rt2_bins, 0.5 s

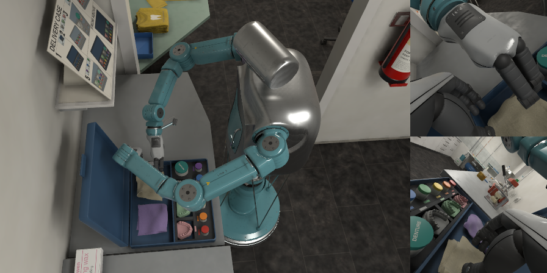R 438 109 96, 3 23 -97, -4 97 23, 32, tips 15 23 124, 21 70 126, 4 71 125. L 517 121 98, -5 21 -98, -3 98 21, 31, tips 15 -24 124, 21 -70 125, 4 -69 125. Base. Camera 337 839 1454, -6 -54 -84, -100 5 4

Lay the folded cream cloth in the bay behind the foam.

0 122 136 130 115 136 107 153 128 127 128 128 129 128 128 129 128 129 179 152 78 120 131 173 128 128 128 128 128 128 128 128 128 128 128 128
